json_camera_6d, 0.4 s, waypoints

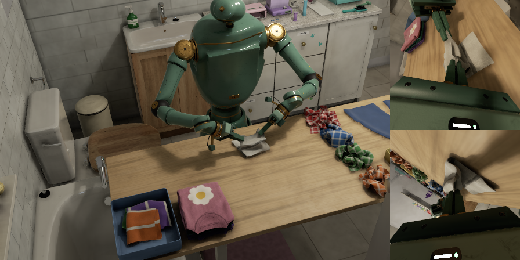R 208 40 1828, 85 32 41, -50 25 83, 3. L 305 11 1855, -69 72 4, 13 7 99, 3. Base. Camera 1243, -7 -78 -62
{"right": {"position": [0.208, 0.040, 1.828], "rotation": [-0.160, 0.914, -0.373, -0.498, 0.252, 0.830], "gripper": 0.003}, "left": {"position": [0.305, 0.011, 1.855], "rotation": [-0.708, -0.692, 0.144, 0.128, 0.075, 0.989], "gripper": 0.003}, "base": [0.000, 0.000, 0.000]}

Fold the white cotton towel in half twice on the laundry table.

{"right": {"position": [0.200, 0.034, 1.846], "rotation": [-0.099, 0.821, -0.562, -0.544, 0.428, 0.721], "gripper": 0.004}, "left": {"position": [0.298, 0.008, 1.875], "rotation": [-0.701, -0.624, 0.345, 0.309, 0.170, 0.936], "gripper": 0.004}, "base": [0.000, 0.000, 0.000]}
